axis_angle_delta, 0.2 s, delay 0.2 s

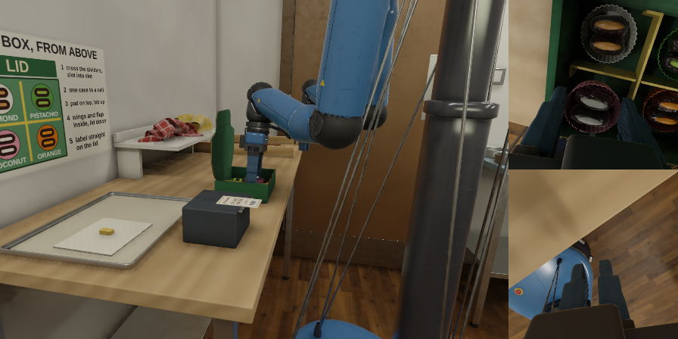R 295 -427 880, 8 -2 -100, -26 -97 0, 14. L 345 -3 859, 2 15 -99, 18 -97 -14, 54. Base. Camera 41 814 1100, 34 -91 -24, -94 -35 3

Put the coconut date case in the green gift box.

left position: 0.0 0.0 -0.7; gripper: 5.2
base: 0.0 0.0 0.0
